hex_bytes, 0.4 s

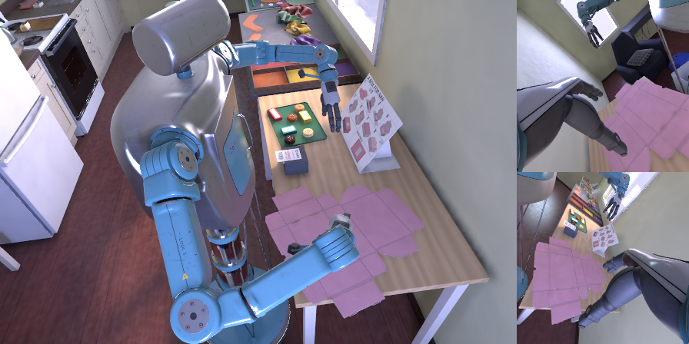R 125 744 483, 5 99 11, 36 -12 93, 96, tips 15 -12 123, 21 106 124, 4 106 125. L 182 744 993, 2 99 -13, -15 13 98, 96, tips 15 12 123, 21 -106 124, 4 -106 125. Base. Camera 1166, -6 70 71, 100 9 0

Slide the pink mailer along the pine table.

8057C59E980080080000080080080080080080080080080080283A9E8800800800000800800800800800800800800800800800800
